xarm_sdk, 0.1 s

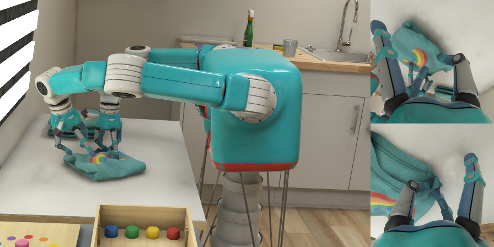R 437 -75 763, 1 0 -100, -91 -42 0, 0, tips 0 -8 121, 77 0 121, 0 5 118, -84 0 118. L 515 91 821, -28 -24 -93, 70 61 -37, 29, tips 0 21 123, 93 0 112, 0 -21 123, -93 0 111. Base. Camera 296 1572 1343, -6 -96 -28, -100 4 8
right.set_servo_cartesian([437.3, -74.9, 762.7, -179.8, -0.4, -65.0])
right.set_gripper_position(0)
right.move_thumb(0.0, -8.1, 120.7)
right.move_index(76.8, 0.0, 121.4)
right.move_middle(0.0, 4.5, 118.5)
right.move_ring(-84.1, 0.0, 117.9)
left.set_servo_cartesian([515.3, 91.3, 821.4, -158.4, -0.2, 131.0])
left.set_gripper_position(195)
left.move_thumb(0.0, 21.5, 123.4)
left.move_index(92.6, 0.0, 111.8)
left.move_middle(0.0, -20.9, 123.2)
left.move_ring(-93.1, 0.0, 111.3)
base.move(0.0, 0.0, 0.0)

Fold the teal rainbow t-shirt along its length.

right.set_servo_cartesian([432.6, -78.6, 762.3, -179.8, -0.4, -65.0])
right.set_gripper_position(111)
right.move_thumb(0.0, -16.1, 123.3)
right.move_index(91.9, 0.0, 112.7)
right.move_middle(0.0, 16.0, 123.0)
right.move_ring(-92.9, 0.0, 111.7)
left.set_servo_cartesian([515.3, 91.2, 821.4, -158.4, -0.2, 131.0])
left.set_gripper_position(194)
left.move_thumb(0.0, 21.6, 123.4)
left.move_index(95.5, 0.0, 108.9)
left.move_middle(0.0, -21.4, 123.2)
left.move_ring(-96.4, 0.0, 108.1)
